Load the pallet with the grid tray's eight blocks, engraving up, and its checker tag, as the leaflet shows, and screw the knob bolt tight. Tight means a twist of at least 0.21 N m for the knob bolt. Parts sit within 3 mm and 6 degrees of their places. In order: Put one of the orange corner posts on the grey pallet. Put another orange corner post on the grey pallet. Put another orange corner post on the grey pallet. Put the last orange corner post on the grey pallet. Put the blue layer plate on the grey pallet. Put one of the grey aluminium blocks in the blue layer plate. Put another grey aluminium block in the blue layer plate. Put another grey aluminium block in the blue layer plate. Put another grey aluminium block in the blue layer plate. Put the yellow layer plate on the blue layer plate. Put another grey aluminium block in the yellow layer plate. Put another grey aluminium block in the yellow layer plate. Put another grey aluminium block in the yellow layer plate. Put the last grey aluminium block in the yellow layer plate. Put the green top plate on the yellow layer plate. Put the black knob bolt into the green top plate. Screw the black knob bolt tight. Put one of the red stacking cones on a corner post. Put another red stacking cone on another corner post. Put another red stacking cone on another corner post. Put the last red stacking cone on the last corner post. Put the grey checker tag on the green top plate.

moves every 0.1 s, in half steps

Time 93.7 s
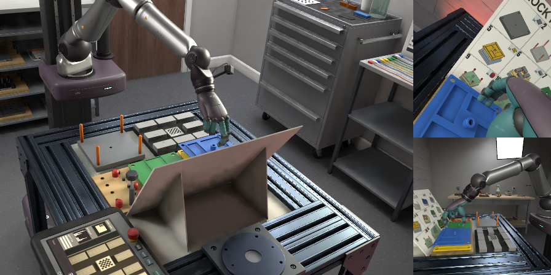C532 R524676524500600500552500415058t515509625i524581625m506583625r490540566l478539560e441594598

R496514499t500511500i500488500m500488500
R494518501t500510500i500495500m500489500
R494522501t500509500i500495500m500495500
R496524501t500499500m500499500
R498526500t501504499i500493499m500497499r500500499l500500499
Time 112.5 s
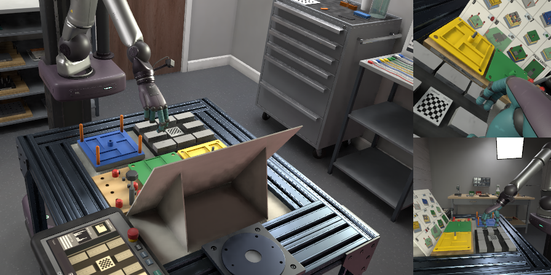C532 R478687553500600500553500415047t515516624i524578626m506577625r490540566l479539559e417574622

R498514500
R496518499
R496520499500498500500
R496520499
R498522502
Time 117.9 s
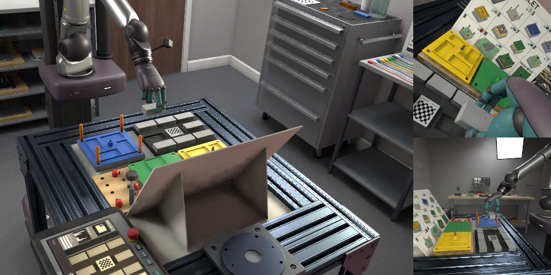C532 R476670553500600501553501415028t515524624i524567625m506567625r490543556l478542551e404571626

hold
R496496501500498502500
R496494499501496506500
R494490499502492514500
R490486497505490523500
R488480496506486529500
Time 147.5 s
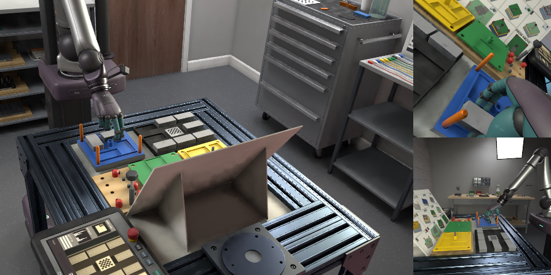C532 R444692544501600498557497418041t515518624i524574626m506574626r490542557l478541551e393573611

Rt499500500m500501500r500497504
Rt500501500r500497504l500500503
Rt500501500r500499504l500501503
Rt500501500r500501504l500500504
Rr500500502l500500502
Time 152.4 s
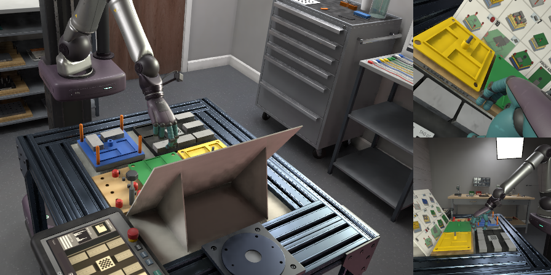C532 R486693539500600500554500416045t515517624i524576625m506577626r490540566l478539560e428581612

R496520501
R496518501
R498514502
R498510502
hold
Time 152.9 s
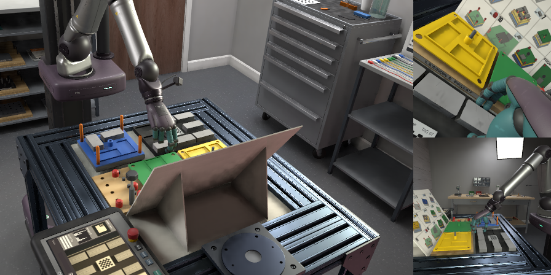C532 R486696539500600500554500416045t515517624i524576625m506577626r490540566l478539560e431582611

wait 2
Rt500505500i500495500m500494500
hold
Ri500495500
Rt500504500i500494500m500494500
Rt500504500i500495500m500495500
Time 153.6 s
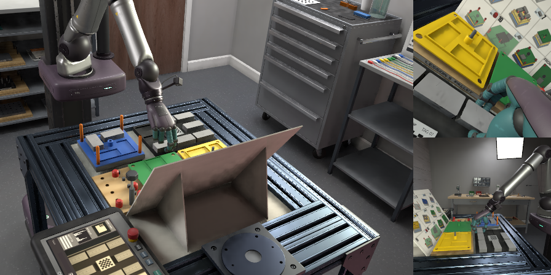C532 R486696539500600500554500416035t515522624i524571625m506571626r490540566l478539560e431582611

Rt500504500i500494500m500494500
Rt500505499i499497499m500498499
Rt501516496i499493498m500493497r500500497l501500498
R496502501t502527492i498488496m499488495
Rt503528491i498486496m499487495r500500497l501500497
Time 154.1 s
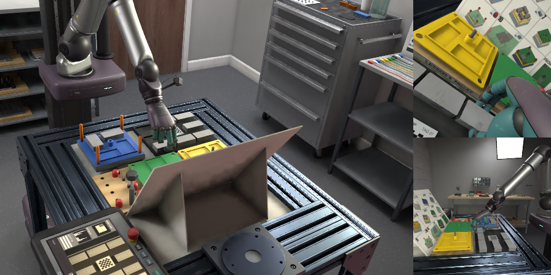C532 R486696539500600500554500416029t515524624i524568625m506568625r490540564l479539558e431582611

Rt503529491i498485496m499486495r500500497l501500497
R498500500r500500497
R498498500r500500497l500500498
R498496500r500500497l500500498
R498490500
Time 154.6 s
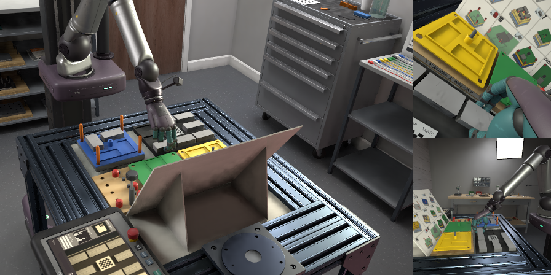C532 R486696539500600500554500416028t515525624i523568625m506568625r490540560l479539555e431582611

R498484500r500501497l500501498
R498476500
R498470502
R498462502500502500500r499501498l500501498
R496452499500504500500
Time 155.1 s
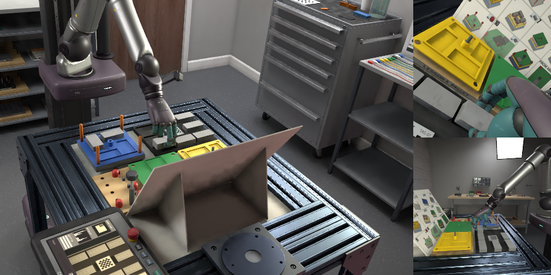C532 R486691539500600500553500415028t515525624i523568626m506568625r490541557l479541552e428581612

R494442497500510500500
R490436499500518500500t502528490r500502499l500501499
R486432500500526500500
R482436501500532500500
R478444497500538500500
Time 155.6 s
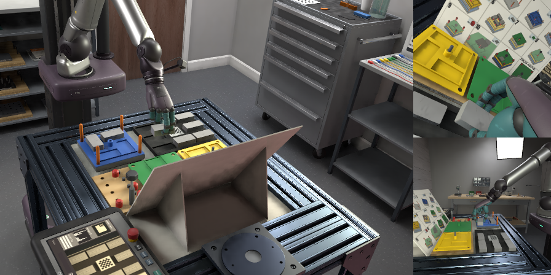C532 R484679539500600500540500408028t515525624i523568626m506568625r490543556l478542551e426578620

R475456494500542500500
R471470492498546500500
R467482491498548500500
R465490491498548500500
R463492491498548500500
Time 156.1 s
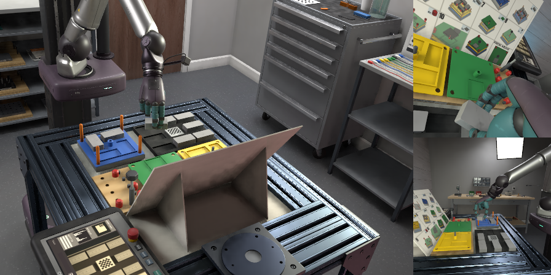C532 R479675538500600499512499401028t515525624i523568626m506568625r490543556l478542551e430578628

R465494493498548500500
R463496493498548500500
R463498493498548500500
R463498491500548500500
R463498489500548500500
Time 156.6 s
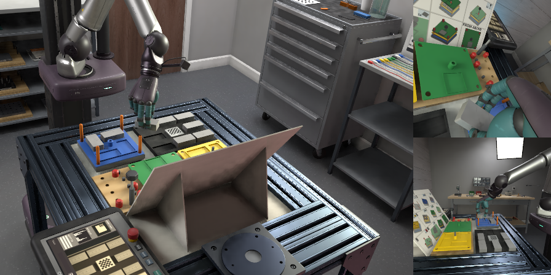C532 R472674536500600498479499402028t515525624i523568626m506568625r490543556l478542551e436581632

R465498489500548500500
R465500491500548500500
R463500493498548500500
R465498493498548500500
R463498493498548500500
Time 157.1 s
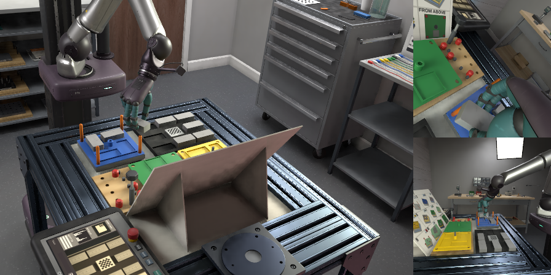C532 R465674534500600498448498415028t515525624i523568626m506568625r490543556l478542551e443586633

R461496490500548500500
R461498490500548500500
R463502491500546500500
R469512494500540500500
R475520494500532500500
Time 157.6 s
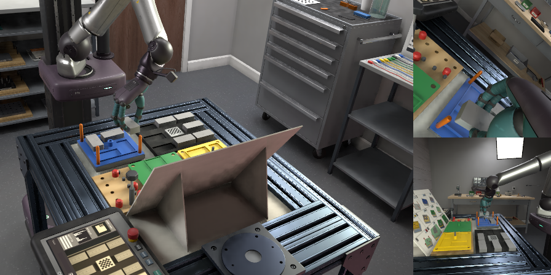C532 R458675532499600498422498438028t515525624i523568626m506568625r490543556l478542551e449590630

R480532497500522500500
R484542500500514500500
R488550500500508500500
R492552501
R496546501
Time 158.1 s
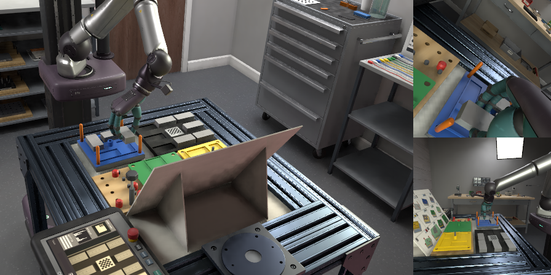C532 R456685531499600498417498445028t515525624i523568626m506568625r490543556l478542551e453595627

R500538502
R500526502
R500518500
hold
hold
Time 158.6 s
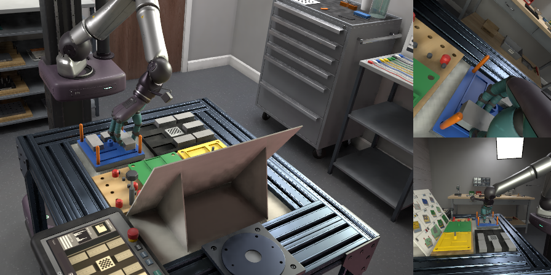C532 R456690531499600498417498445028t515525624i523568626m506568625r490543556l478542551e456598626

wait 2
R496500501
R496502501
R496504501
R496504499
hold
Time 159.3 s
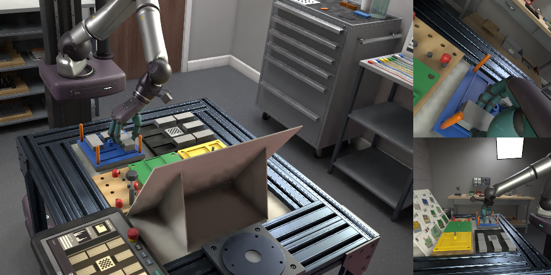C532 R456691531499600498417498445028t515525624i523568626m506568625r490543556l478542551e456598626

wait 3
R498500502
hold
R498502502
R498502502
R498504502
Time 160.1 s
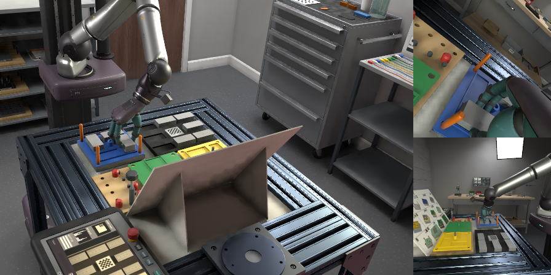C532 R456691531499600498417498445028t515525624i523568626m506568625r490543556l478542551e456598626

R498504500
R498506500
hold
R500504502
R498502502
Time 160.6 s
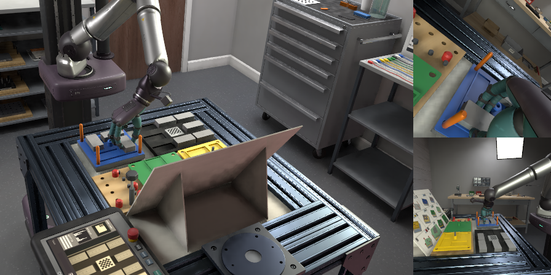C532 R456692531499600498417498445028t515525624i523568626m506568625r490543556l478542551e457599625

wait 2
Rt501514497i499492498m500492498
Rt500500501i500499500m500499500
R496502501t500498500i500502500m500502500
Rt500496500i500504500m500504500
Rt500493499i500508499m500508499r500499502l500499501
Ri500507500m500509500r500496503l501497503
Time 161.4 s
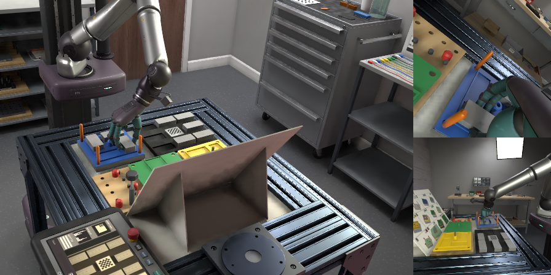C532 R456693532499600498417498445037t515520624i523572626m506572625r490543556l478542551e457599625

Rt500496500i500504500m500508500r500499505l500499504
Rt500499500m500505500r500499504l500499503
Rr500500507l501499506
Rt501501500l501499505
Rm500498500
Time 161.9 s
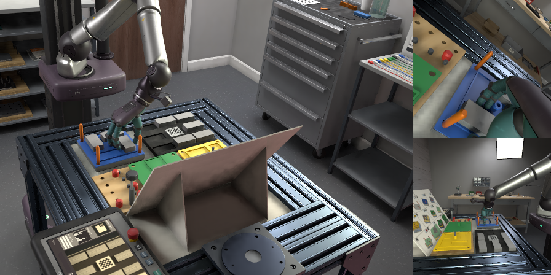C532 R456693532499600498417498445047t515516624i523577626m506580625r490540563l479539557e457599625

Rm500497500
Rm500496500r500500501
Rm500498500
hold
hold
R498496502
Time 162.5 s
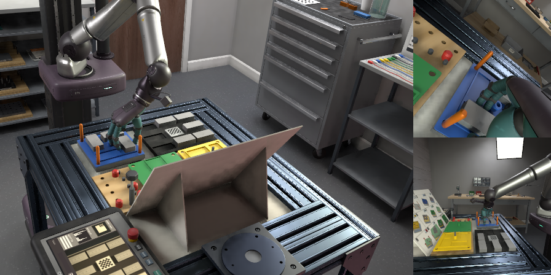C532 R456693532499600498417498445045t515517624i523577626m506577625r490540566l479539559e457599625

R498492502
R498486502
R498482500
R498474500
R498466500
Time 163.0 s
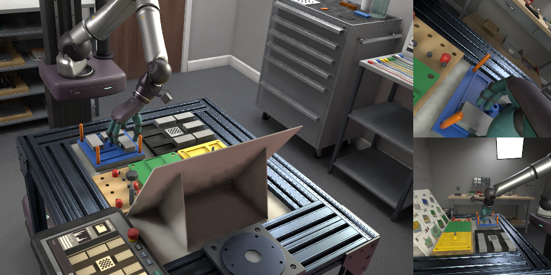C532 R456690532499600498417498445045t515517624i523577626m506577625r490540566l479539559e456598626

R500454500
R500448500
R502446502500496500500
R505448505500492500500
R515456508500484500500
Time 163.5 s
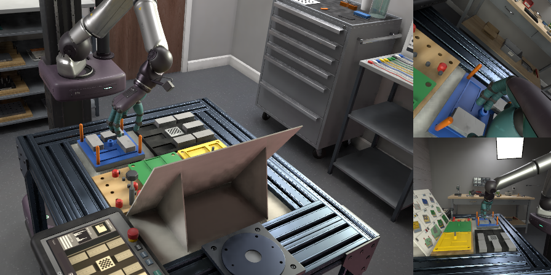C532 R457680532499600498418498443045t515517624i523577626m506577625r490540566l479539559e452594628

R523464511500476500500
R532478515500466500500
R540488518500460500500
R544496518500454500500
R546498519500452500500
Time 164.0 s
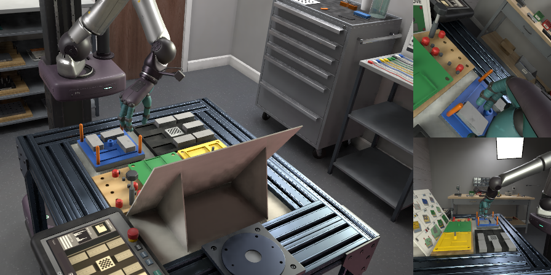C532 R464677534499600498432498426045t515517624i523577626m506577625r490540566l479539559e448589632

R544500518502450500500
R544498518502452500500
R544498518500450500500
R544498518500450500500
R544496516500450500500
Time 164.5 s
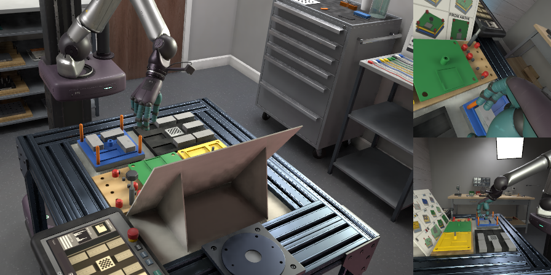C532 R474677538499600498465498406045t515517624i523577626m506577625r490540566l479539559e442585635

R546498517500452500500
R546498517500452498500
R548500519500452498500
R546498521500450498500
R546498521502450500500
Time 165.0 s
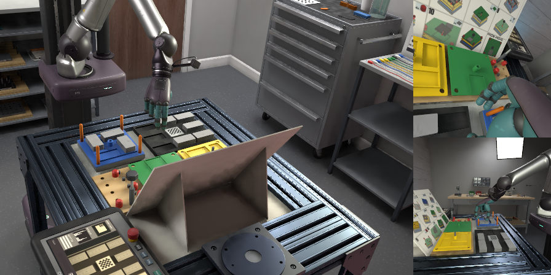C532 R484677542500600499498499400045t515517624i523577626m506577625r490540566l479539559e437582633

R548496521502450500500
R550498519500450500500
R550498519500450500500
R548500521500452498500
R544502520500454498500
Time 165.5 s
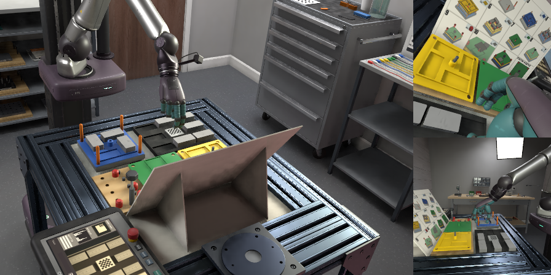C532 R494677546500600499532500405045t515517624i523577626m506577625r490540566l479539559e432580629

R542504520500458498500
R536512517500464500500
R530520514502472500500
R525532512502480500500
R521538509500488498500
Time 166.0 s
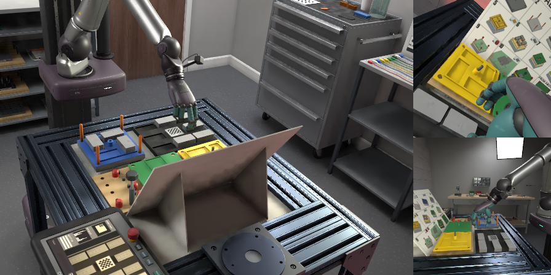C532 R501681549499600500552500414045t515517624i523576626m506577625r490540566l479539559e431580623

R517540508500494498500
R513538510
R509530507
R503524505
hold
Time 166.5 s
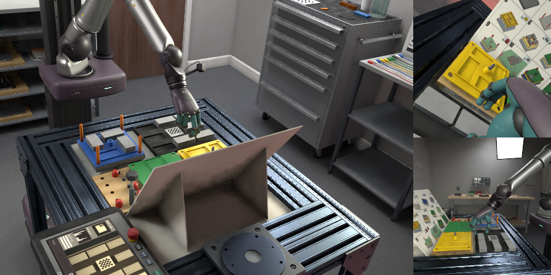C532 R504688550500600500553500415045t515517624i523576626m506577625r490540566l479539559e436582622

hold
hold
R498500500
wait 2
R498500500500500502500
R498502502498500502500
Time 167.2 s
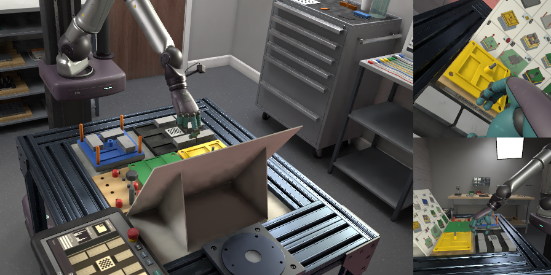C532 R504688550500600500553500415045t515517624i523577626m506577625r490540566l479539559e437583621

R498504502495500505500
R498508502495500507500
R495510503495500509500
R495512503492500511500
R497512504492500511500
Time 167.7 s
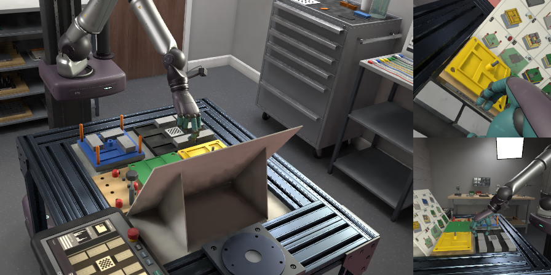C532 R504691550494600496553500415045t515517624i523577626m506577625r490540566l479539559e440585624

R500514502493500509500
R500518500495500507500
R498522500
R498524500
R498520500
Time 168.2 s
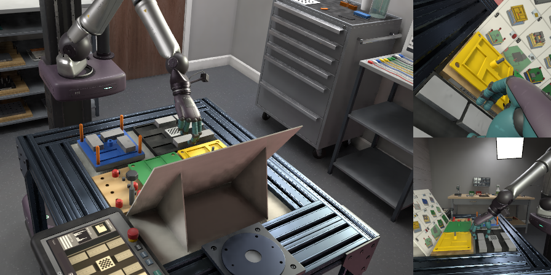C532 R504695550490599493553500415045t515517624i523577626m506577625r490540566l479539559e445588626

R498516500
R498510500
hold
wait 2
R494500501
R490500503
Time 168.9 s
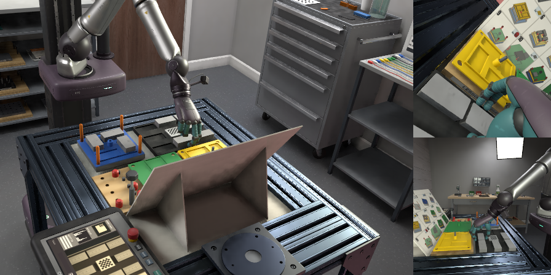C532 R504696550490599494553500415045t515517624i523576626m506577625r490540566l479539559e446589626

Rt499500500
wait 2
Ri500498499
Ri500497499
Rt499499501
Rt500504500i500499500m500495500
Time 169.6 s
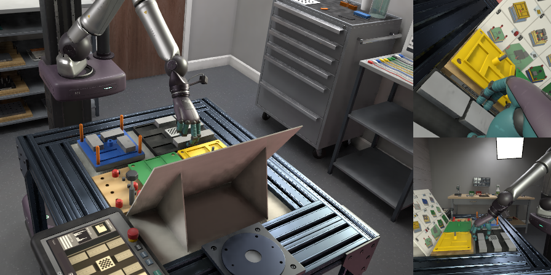C532 R503696550490599494553500415045t515518624i524578625m506576625r490540566l479539559e446588626

hold
Rt500505500i500500501
Rm500496500
Rt500504500m500495500
Rt500505500i500500499m500501500
Rt500505500m500501500
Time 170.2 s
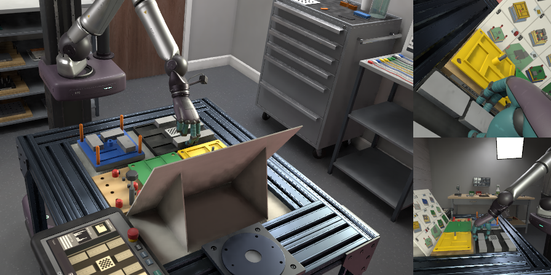C532 R503696550490599494553500415038t515522625i524579626m506570625r490540566l479539559e446588626

Rt500505500
Rt500505500
Rt500493499i500497500m500505500
R498500500t501491499i500496500
R498498498t501490499
R498496500t501492500i499496501
